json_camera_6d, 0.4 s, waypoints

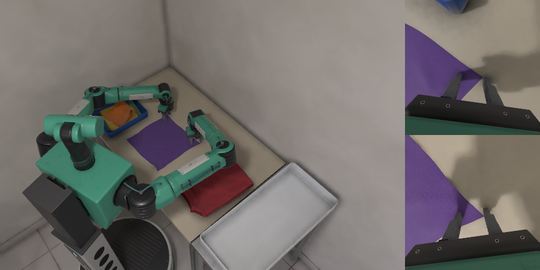R -37 36 1910, -3 62 78, 97 -19 18, 45. L -215 -115 2030, -1 63 78, 43 -70 57, 46. Base. Camera 1543, 0 -61 -79
{"right": {"position": [-0.037, 0.036, 1.910], "rotation": [-0.257, -0.760, 0.597, 0.966, -0.186, 0.179], "gripper": 0.045}, "left": {"position": [-0.215, -0.115, 2.030], "rotation": [-0.905, -0.335, 0.264, 0.426, -0.701, 0.571], "gripper": 0.046}, "base": [0.000, 0.000, 0.000]}

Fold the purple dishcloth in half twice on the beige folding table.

{"right": {"position": [-0.034, 0.040, 1.916], "rotation": [-0.257, -0.764, 0.591, 0.966, -0.192, 0.173], "gripper": 0.046}, "left": {"position": [-0.216, -0.110, 2.036], "rotation": [-0.905, -0.334, 0.264, 0.426, -0.702, 0.570], "gripper": 0.046}, "base": [0.000, 0.001, 0.001]}
